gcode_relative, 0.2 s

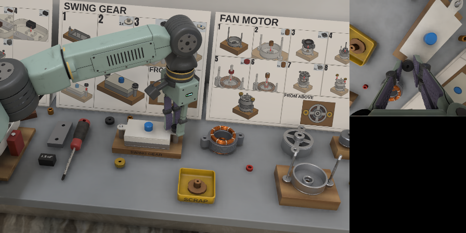R 659 -468 76, 0 0 -100, 90 44 0, 24. Camera -65 -363 686, 78 -11 -62, -10 -99 5

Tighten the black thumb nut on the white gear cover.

G91 G1 X0.3 Y-0.2 Z0.9 A0.1 B0.1 C0.0 S37.7
